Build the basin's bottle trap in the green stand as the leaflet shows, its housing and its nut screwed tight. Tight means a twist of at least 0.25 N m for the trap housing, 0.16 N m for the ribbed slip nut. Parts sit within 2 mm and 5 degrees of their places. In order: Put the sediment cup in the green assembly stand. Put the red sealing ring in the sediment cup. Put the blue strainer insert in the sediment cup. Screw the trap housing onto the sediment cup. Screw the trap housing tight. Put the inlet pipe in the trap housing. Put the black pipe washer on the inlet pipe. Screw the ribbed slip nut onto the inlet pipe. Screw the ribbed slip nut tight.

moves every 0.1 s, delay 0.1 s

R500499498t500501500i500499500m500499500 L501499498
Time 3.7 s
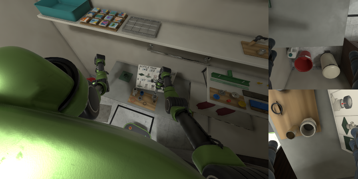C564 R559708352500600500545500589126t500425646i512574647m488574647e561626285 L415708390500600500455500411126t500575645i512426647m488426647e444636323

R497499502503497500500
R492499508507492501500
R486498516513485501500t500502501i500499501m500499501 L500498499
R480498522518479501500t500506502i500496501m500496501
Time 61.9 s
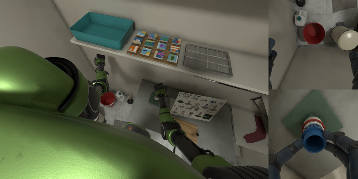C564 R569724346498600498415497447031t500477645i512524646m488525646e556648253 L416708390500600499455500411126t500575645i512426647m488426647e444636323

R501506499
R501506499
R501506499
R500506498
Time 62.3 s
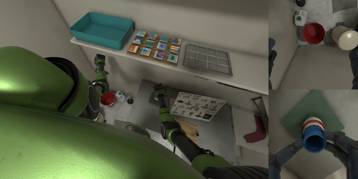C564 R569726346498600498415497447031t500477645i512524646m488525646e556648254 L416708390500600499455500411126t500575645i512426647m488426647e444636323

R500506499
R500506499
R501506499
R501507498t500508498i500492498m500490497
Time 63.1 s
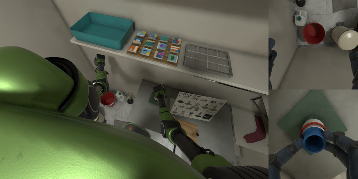C564 R569731346498600498415497447031t500476645i512523646m488524646e556647255 L416708390500600499455500411126t500575645i512426647m488426647e444636323

hold
Rt500506499i500496499m500495499
R501501498500499500500t500501500i500499500m500499500
R501500498t500499500i500501500m500501500
R501498498t500497500i500503500m500502500
R502491495t500496500i500504500m500503500
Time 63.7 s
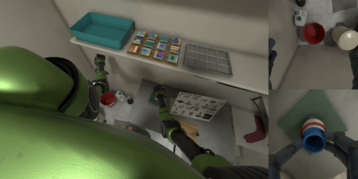C564 R569731346498600498416498446033t500475645i512524646m488525646e556647255 L416708390500600499455500411126t500575645i512426647m488426647e444636323

R504483491t500500499i500500499m500500499
R511482478t500493500i500506500m500507500
R518486464t500495500i500505500m500505500
R524493452t500489501i500511501m500511501
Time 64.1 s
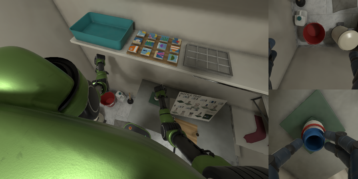C564 R570727343498600498416498446038t500472645i512527645m488528646e556649250 L416708390500600499455499411126t500575645i512426647m488426647e444636323

R527496446t500492501i500509501
R528499445
R528500445t500497500
R528501445
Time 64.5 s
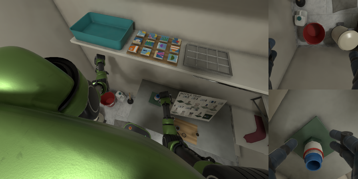C564 R579725327498600499416498446059t500462646i512537647m488537647e557654233 L416707390500600499455500411126t500575645i512426647m488426647e444636323

R527502444500501500500
R528503444
R528504445
R527504447
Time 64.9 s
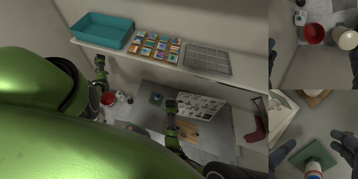C564 R588726308498600499415497447061t500460646i512538647m488538647e555655216 L416708390500600499455500411126t500575645i512426647m488426647e444635323

R525504450
R521503457
R517502466
R511501479
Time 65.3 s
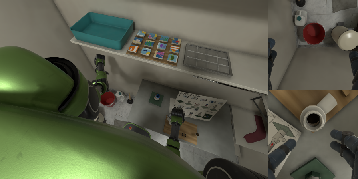C564 R597727291498600499415497447061t500460646i512538647m488538647e550654204 L415707390500600499455500411126t500575645i512426647m488426647e444635324

R505501489
hold
hold
hold
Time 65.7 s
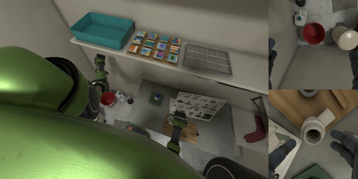C564 R599728286498600498415498447061t500460646i512538647m488538647e548653202 L416708390500600499455500411126t500575645i512426647m488426647e444635324

hold
hold
R501499498
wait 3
R501506499
R501513500
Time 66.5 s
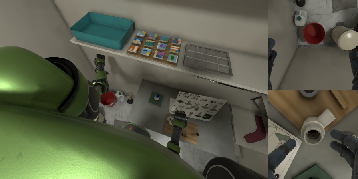C564 R600728286498600498415498447061t500460646i512538647m488538647e548653201 L416708390500600499455500411126t500575645i512426647m488426647e444635324

R501518500
R500518499
R500514499
R500509499
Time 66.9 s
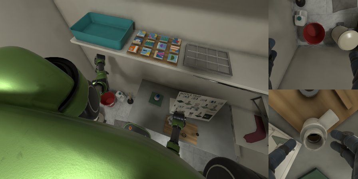C564 R600733286498600498415497447061t500460646i512538647m488538647e548654203 L416708390500600499455500411126t500575645i512426647m488426647e444635324

hold
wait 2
R501500499t500504500i500496500m500496500
Rt500512500i500488500m500488500
Rt500512500i500488500m500488500
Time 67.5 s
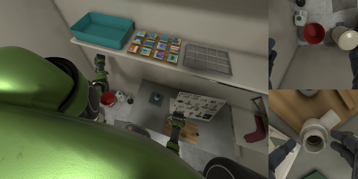C564 R600735286498600498415498447057t500462646i512537647m488537647e549654204 L416708390500600499455500411126t500575645i512426647m488426647e444635324

Rt500512500i500488500m500488500
Rt500512500i500488500m500488500
Rt500506498i500496499m500495499
Rt500512495i500492497m500490497
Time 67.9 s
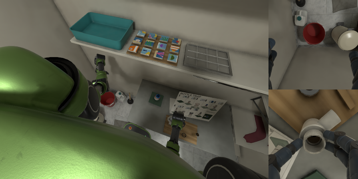C564 R600735286498600498415498447034t500474646i512524647m488525647e549654204 L416708390500600499455500411126t500575645i512426647m488426647e444635324

Rt500520491i500486494m500484494
Rt500520492i500485495m500483494
Rt500520493i500484495m500482494
hold
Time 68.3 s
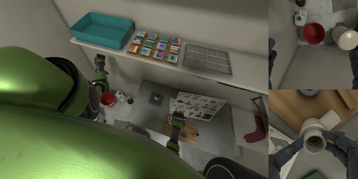C564 R600735286498600498415498447031t500477644i512524646m488525647e549654204 L416708390500600499455500411126t500575645i512426647m488426647e444635324

hold
R498490503500498500500
R494481510500496500500
R488472522500492500500
R483468533500488500500
R478467542500485500500
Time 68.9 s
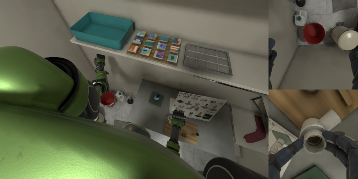C564 R598730290498600498418498443031t500477644i512524646m488525647e549654204 L416708390500600499455500411126t500575645i512426647m488426647e444635324

R475468547500483501500
R474470550500482501500
R473471551500482501500
R472473552500483500500
